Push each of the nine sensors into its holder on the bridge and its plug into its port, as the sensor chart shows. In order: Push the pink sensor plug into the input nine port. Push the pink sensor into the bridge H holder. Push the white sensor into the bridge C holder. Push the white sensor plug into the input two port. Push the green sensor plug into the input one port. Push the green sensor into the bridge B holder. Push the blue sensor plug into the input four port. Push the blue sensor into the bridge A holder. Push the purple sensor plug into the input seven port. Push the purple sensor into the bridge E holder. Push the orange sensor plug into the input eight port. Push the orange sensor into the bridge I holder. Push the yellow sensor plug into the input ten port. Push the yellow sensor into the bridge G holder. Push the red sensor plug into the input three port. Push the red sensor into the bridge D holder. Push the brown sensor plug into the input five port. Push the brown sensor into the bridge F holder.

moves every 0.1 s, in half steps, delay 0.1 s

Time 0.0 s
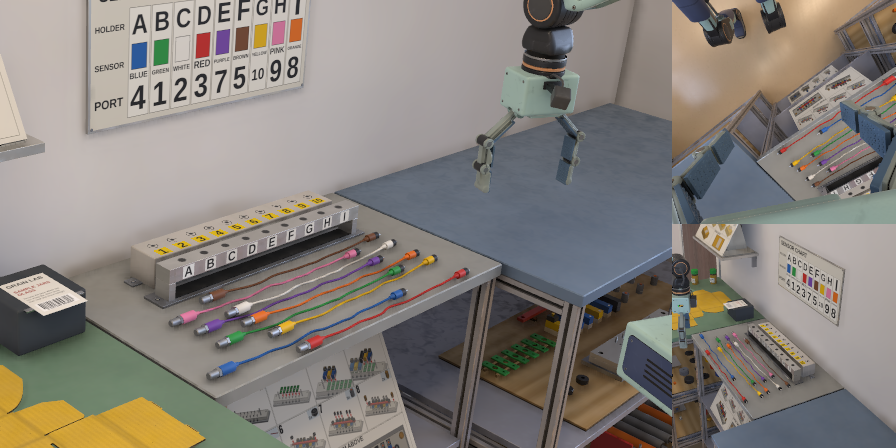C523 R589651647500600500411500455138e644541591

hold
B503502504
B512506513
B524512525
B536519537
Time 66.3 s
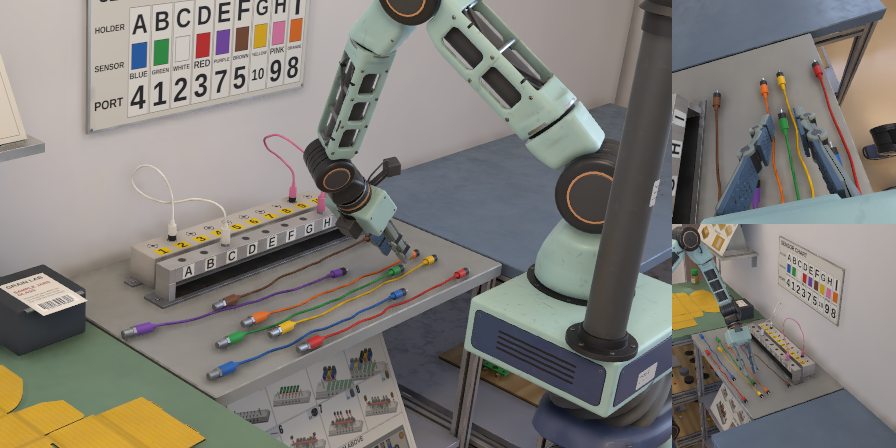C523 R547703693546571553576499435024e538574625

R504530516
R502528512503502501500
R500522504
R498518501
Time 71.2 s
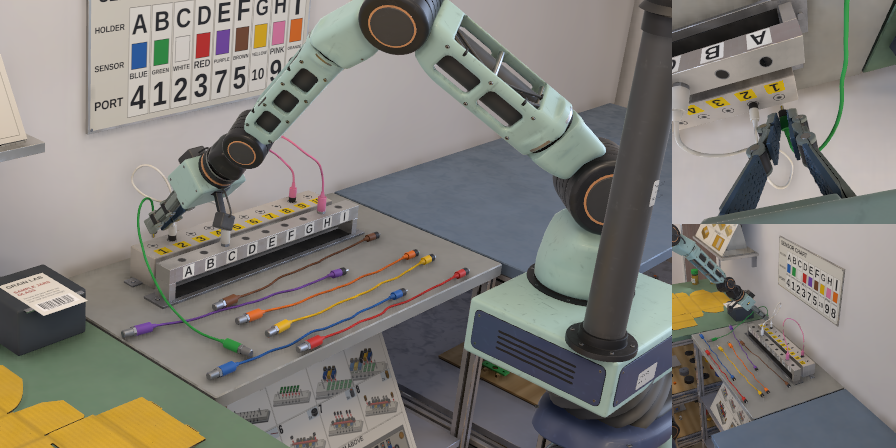C523 R449689671448572546434501425012e531576597

hold
hold
hold
hold
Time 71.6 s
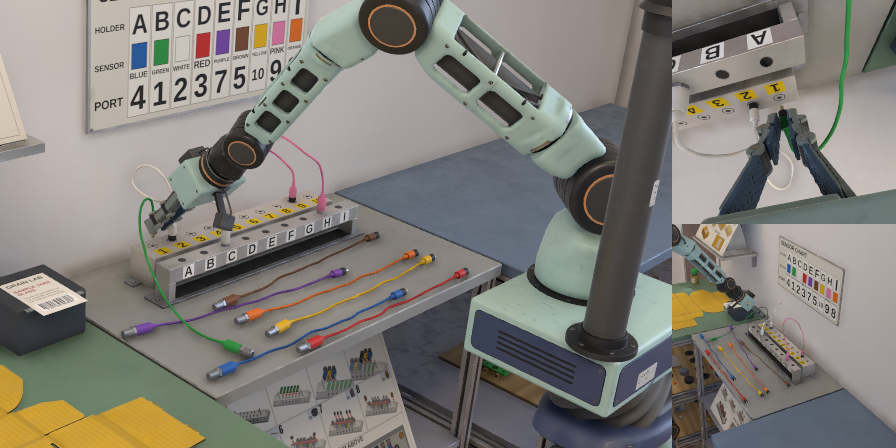C523 R449689671448572546434501425012e531576598

hold
hold
hold
hold
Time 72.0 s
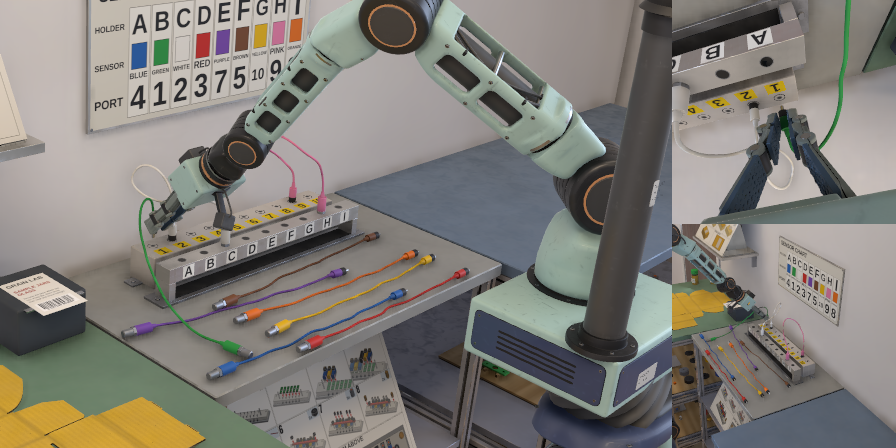C523 R449689671448572546434501425012e531576598

R501506502
R503512501
R503516501
R502514499
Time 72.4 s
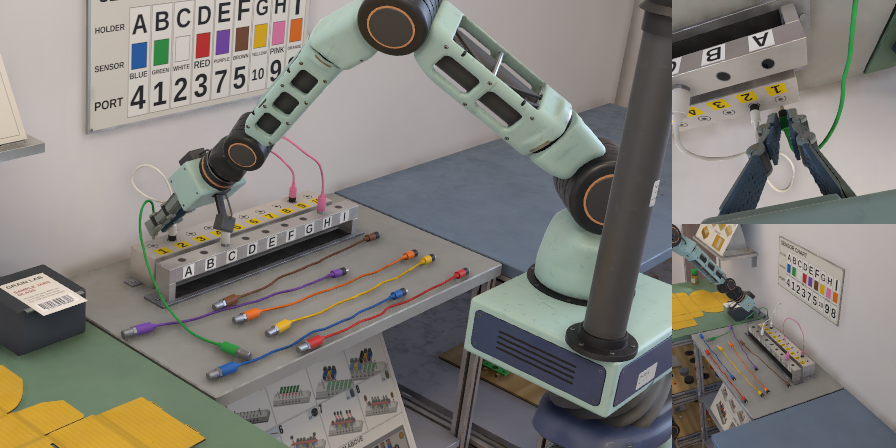C523 R449691671448572546434501425012e531577598

R500514500
R500512500
R500512500
R502516499
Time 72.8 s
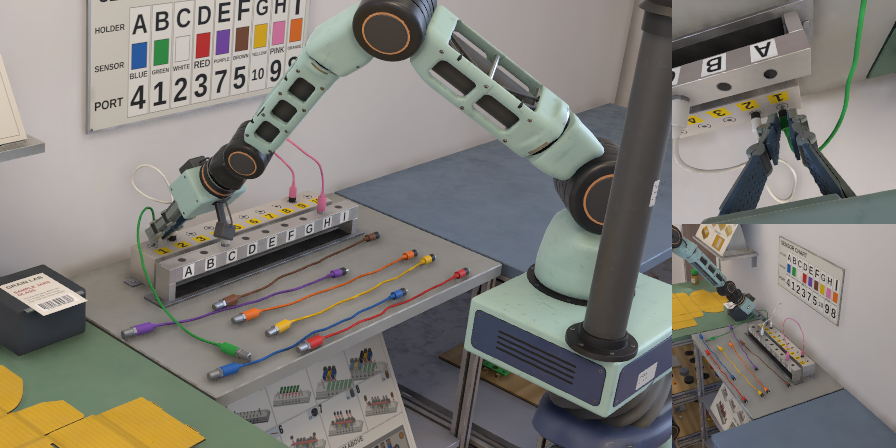C523 R449693671448572546434501425013e530579598

R502520499500502500500
R502524499
R502528499
R502530499
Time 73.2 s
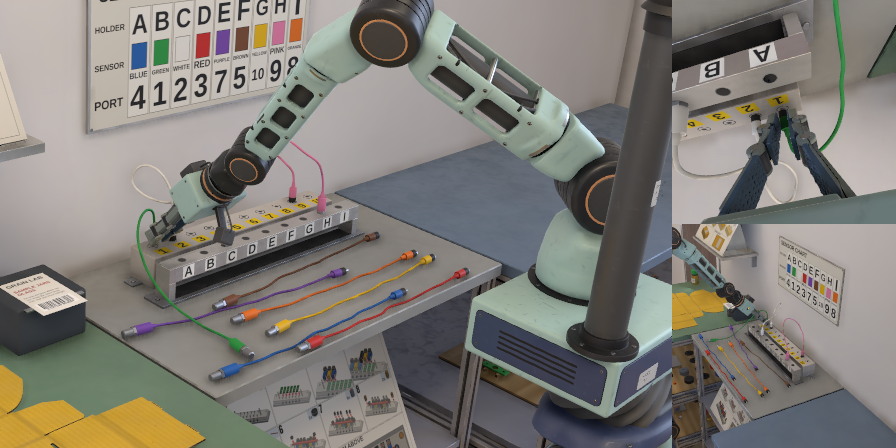C523 R449695671447570548433501425012e528580596

R502526499
R504522498
R504514498
R502506499
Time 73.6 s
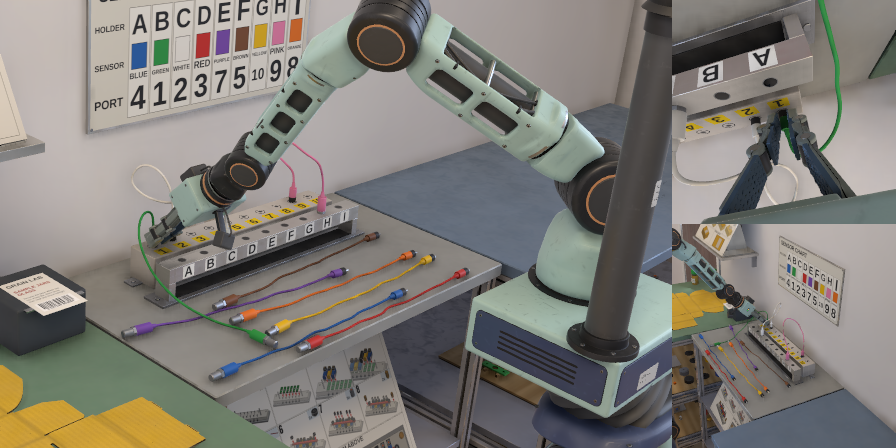C523 R449696671447570548433500425012e528581596

R502500499
R502494499
hold
hold
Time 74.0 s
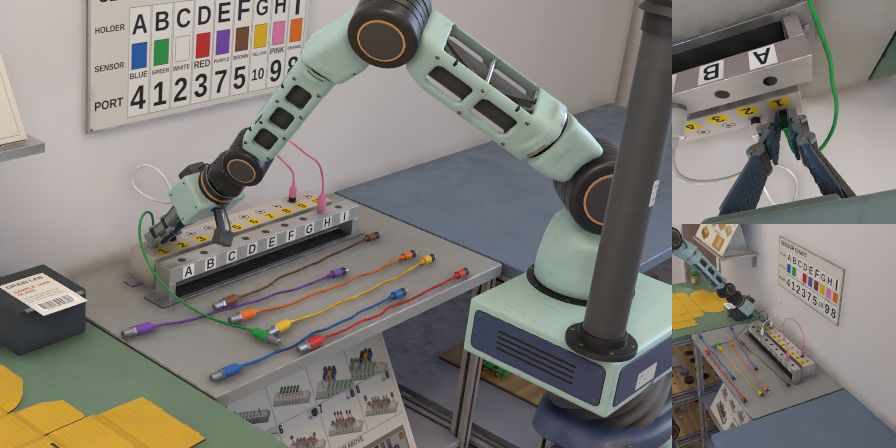C523 R449696671448572547433501425012e529580597

hold
hold
hold
hold
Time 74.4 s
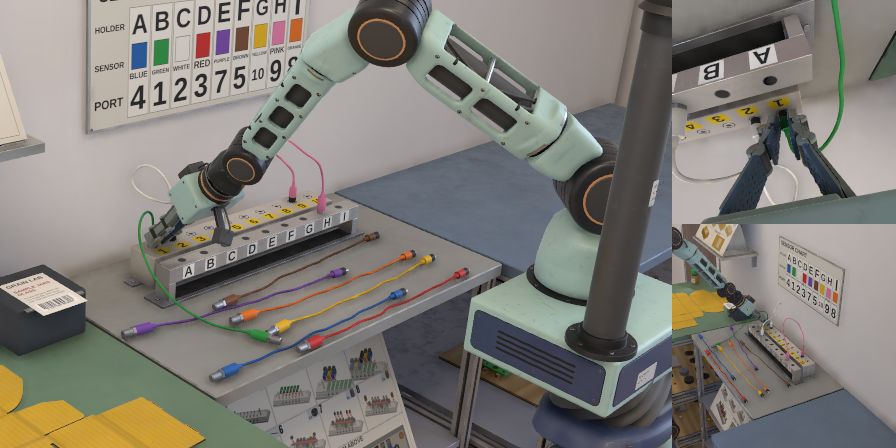C523 R449696671448572547434501425012e529580597

hold
R500498500
hold
hold
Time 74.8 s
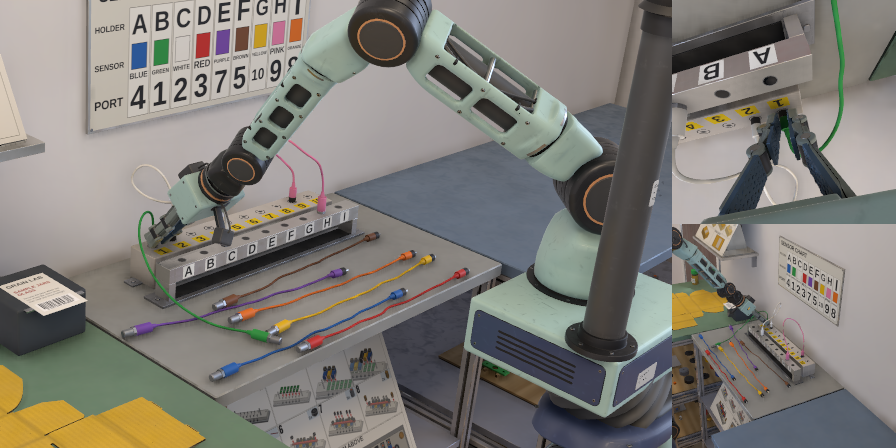C523 R449696671448572547434501425012e528580598

hold
R502498499500500500511
hold
hold
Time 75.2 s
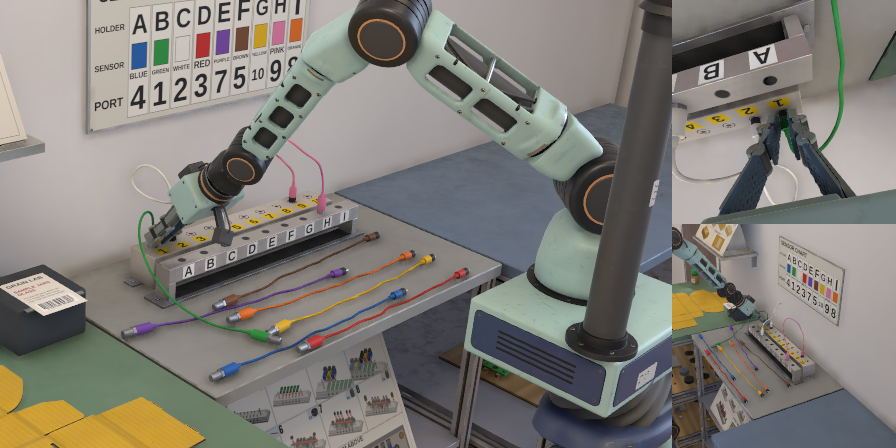C523 R449696671448572547434501425013e529580598

hold
hold
R500490500
R500474500
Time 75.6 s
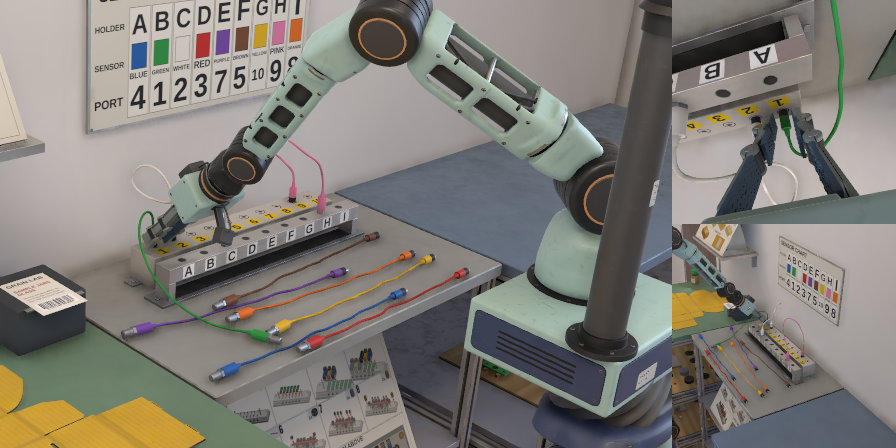C523 R449695671449572547433501425024e529580597

R508456493
R517446486
R531436474
R543428461
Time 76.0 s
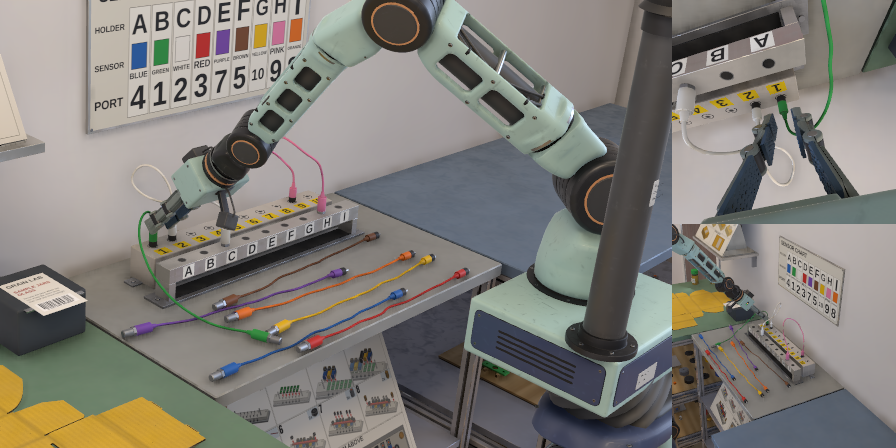C523 R451687669448572547434501425024e533574596

R551424452
R555426450
R540450465
R517480486
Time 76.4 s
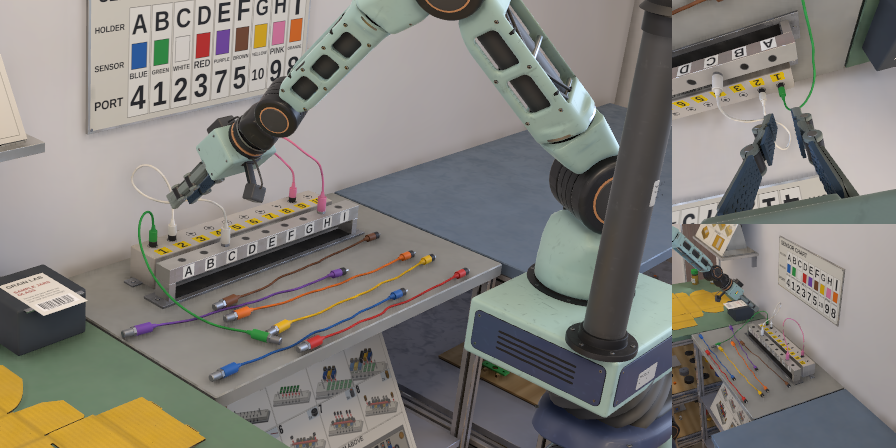C523 R463669659448571547434500425024e550558585

hold
hold
hold
hold
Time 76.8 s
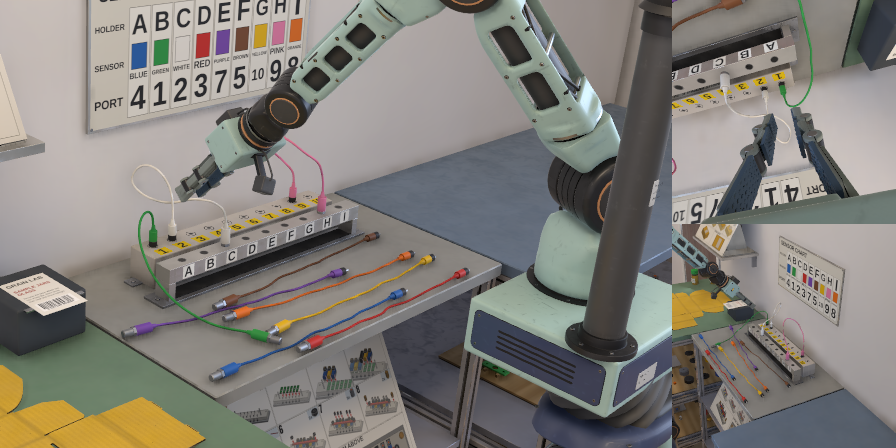C523 R464668658448572547434501425024e550558584

hold
hold
hold
hold
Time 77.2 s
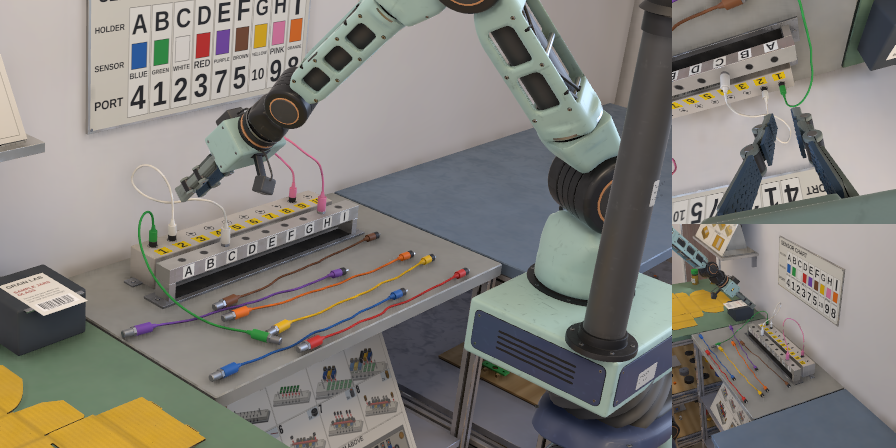C523 R464668658448572547434501425024e550558584

hold
hold
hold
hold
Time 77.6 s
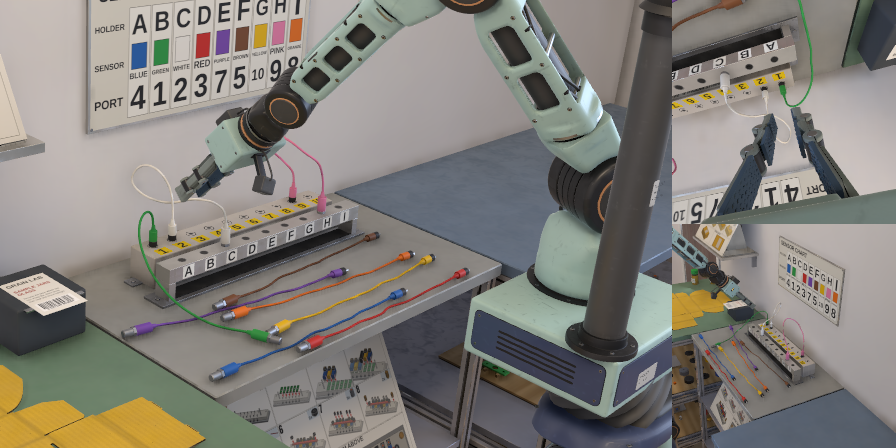C523 R464668658448572547434501425024e550558584

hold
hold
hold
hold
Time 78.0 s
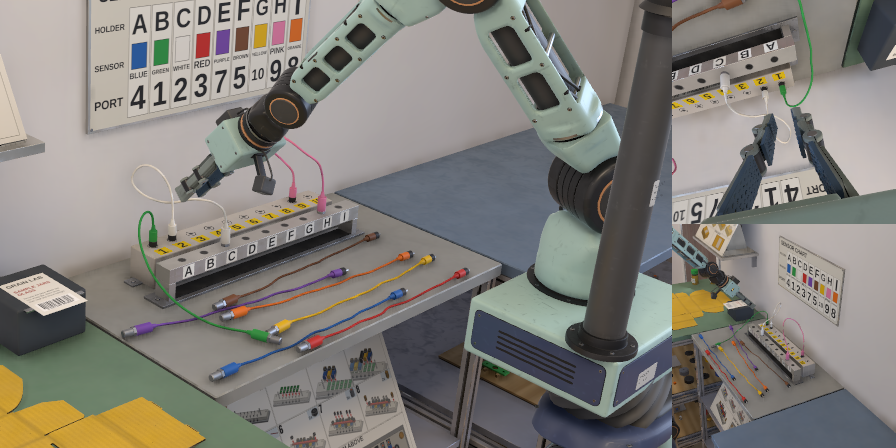C523 R464668658448572547434501425024e550558584

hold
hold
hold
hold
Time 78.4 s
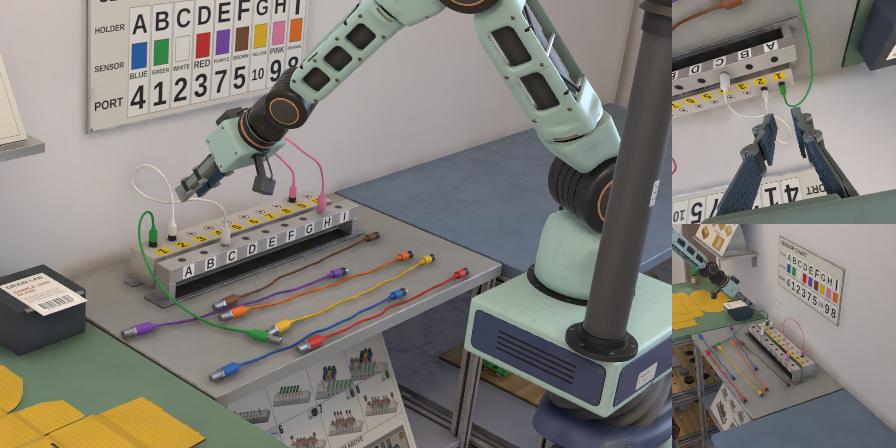C523 R464668658448572547434501425024e550558584

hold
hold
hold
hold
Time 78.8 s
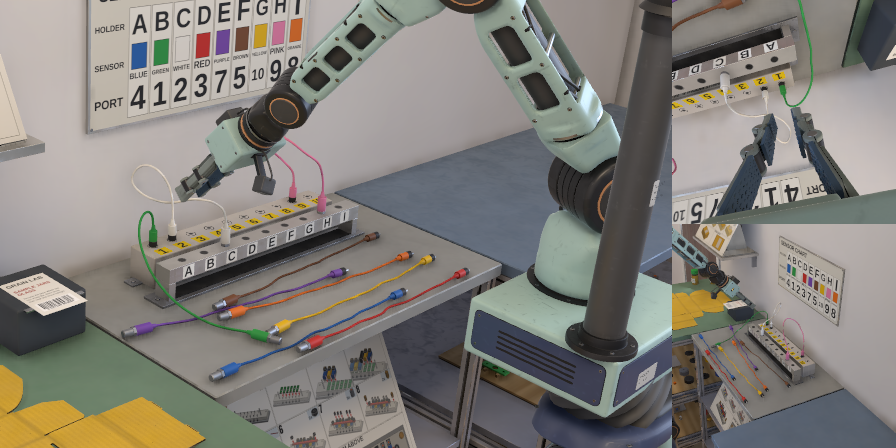C523 R464668658448572547434501425024e550558584

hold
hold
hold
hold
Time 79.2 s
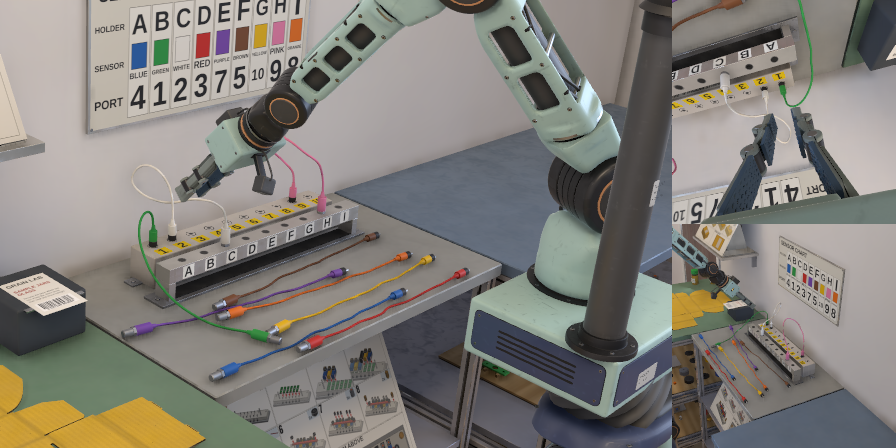C523 R464668658448572547434501425024e550558584

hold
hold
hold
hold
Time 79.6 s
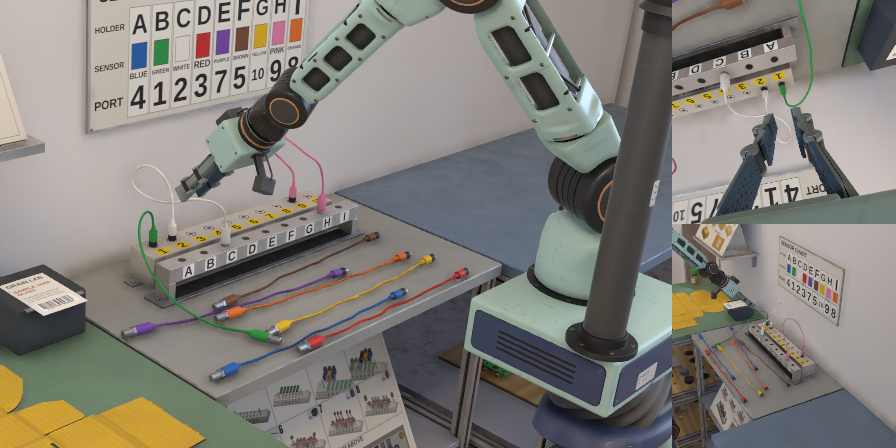C523 R464668658448572547434501425024e550558584

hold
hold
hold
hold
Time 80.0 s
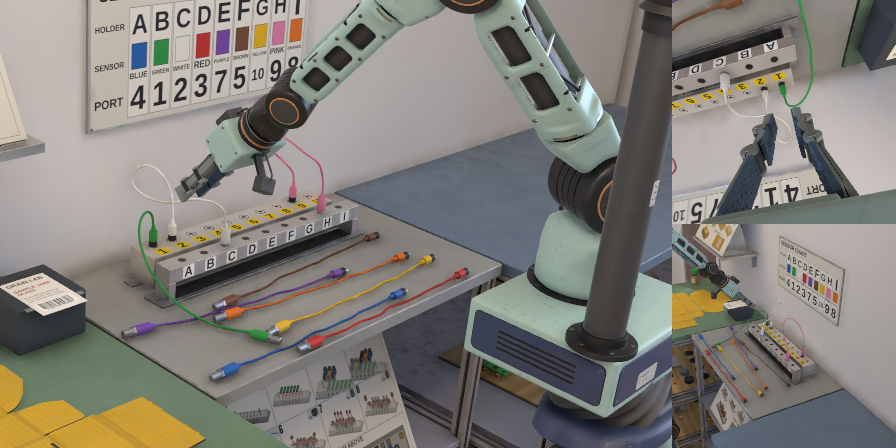C523 R464668658448572547434501425024e550558584

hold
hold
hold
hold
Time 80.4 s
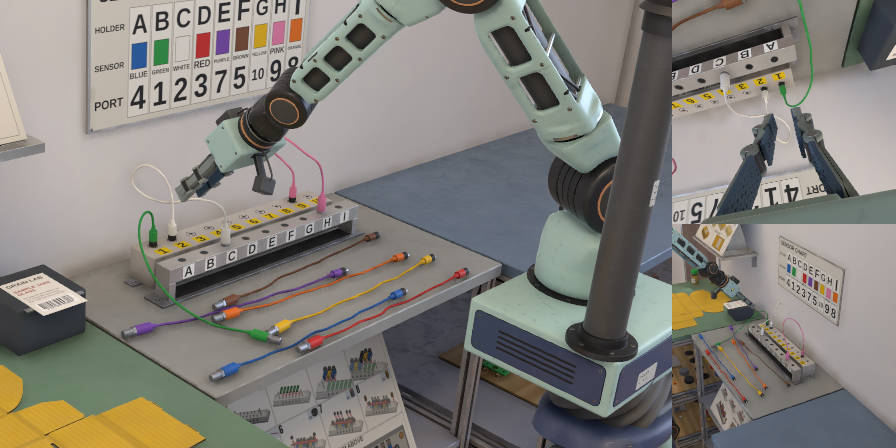C523 R464668658448572547434501425024e550558584

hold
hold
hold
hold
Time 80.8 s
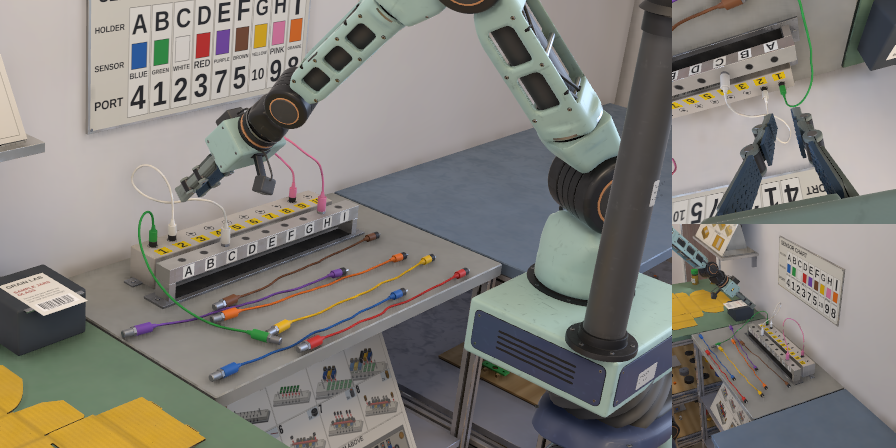C523 R464668658448572547434501425024e550558584

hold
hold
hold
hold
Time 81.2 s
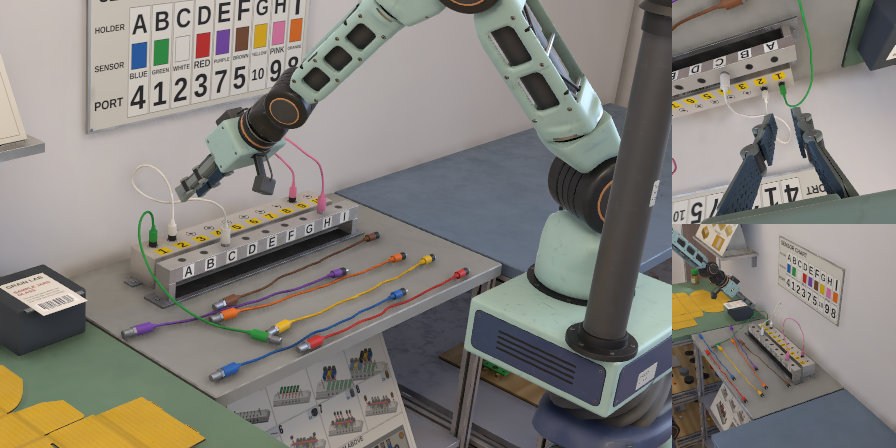C523 R464668658448572547434501425024e550558584

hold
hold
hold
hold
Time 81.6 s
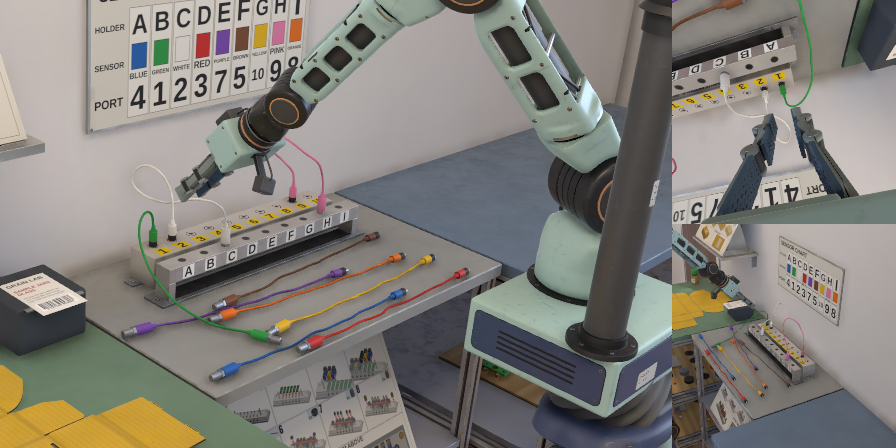C523 R464668658448572547434501425024e550558584

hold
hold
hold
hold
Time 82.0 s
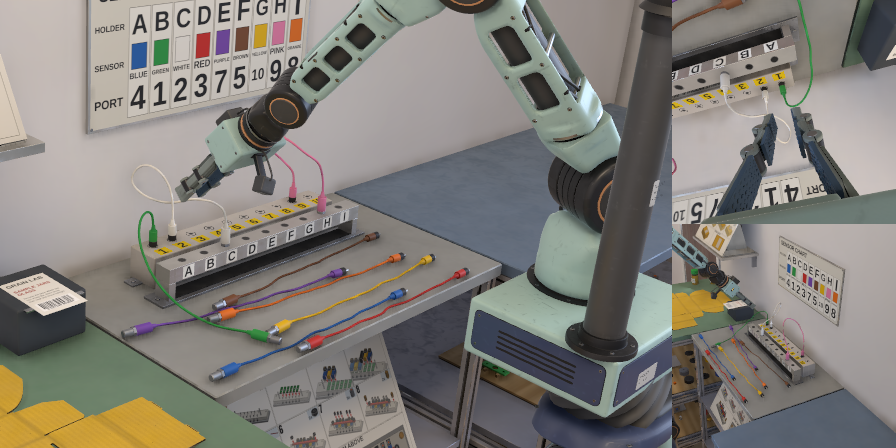C523 R464668658448572547434501425024e550558584

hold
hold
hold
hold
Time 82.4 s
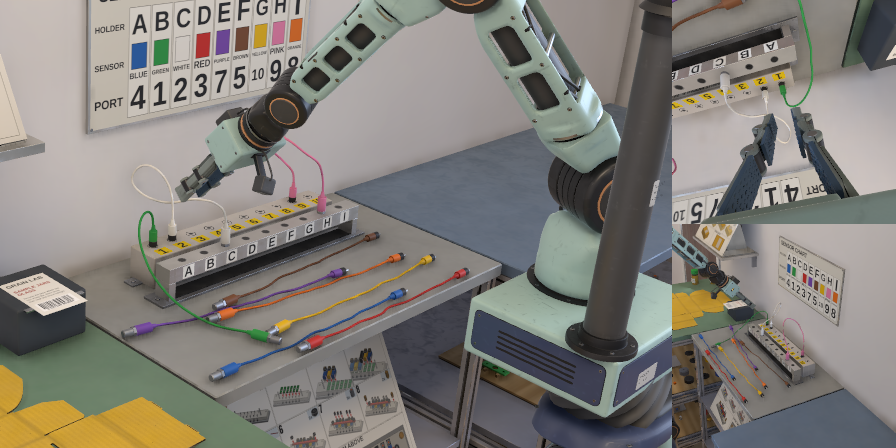C523 R464668658448572547434501425024e550558584

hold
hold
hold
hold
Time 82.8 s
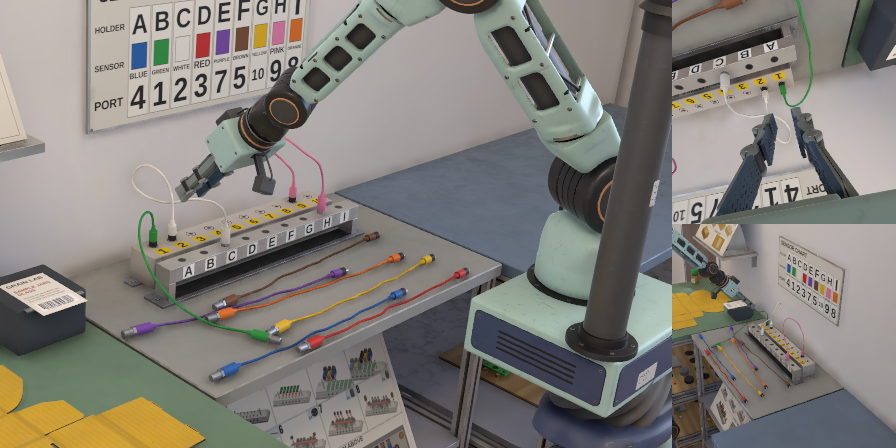C523 R464668658448572547434501425024e550558584

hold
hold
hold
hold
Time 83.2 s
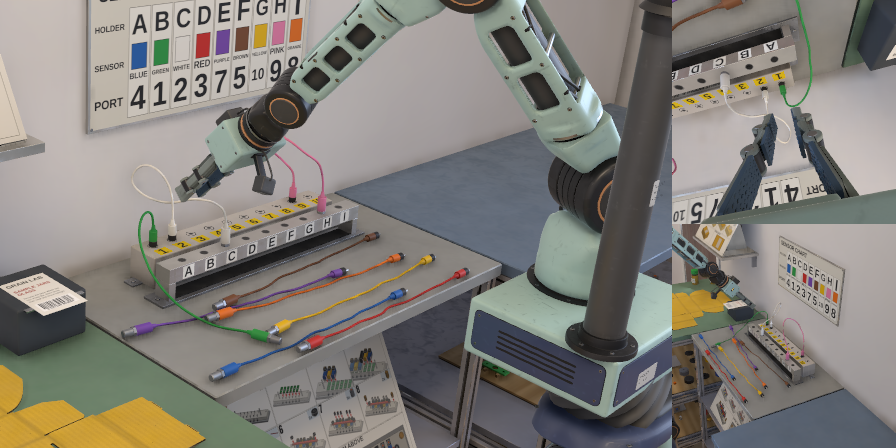C523 R464668658448572547434501425024e550558584

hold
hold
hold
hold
